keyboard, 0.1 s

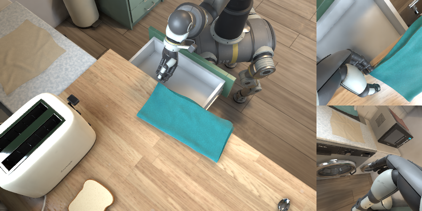R -158 581 932, 0 100 0, -100 0 -9, 81, tips 13 -10 103, 18 89 104, 3 89 105, -11 90 102, -24 88 86. L -15 744 464, -55 46 -70, -28 -89 -36, 31, tips 13 -18 105, 18 -61 106, 4 -61 106, -11 -60 102, -23 -61 92. Camera 1696, -3 90 43, 100 4 0

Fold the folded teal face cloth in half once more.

L> d6 f1 w2 z7 thumb 0 -3 0 index 0 2 0 middle 0 3 0 ring 0 2 0 little 0 2 0
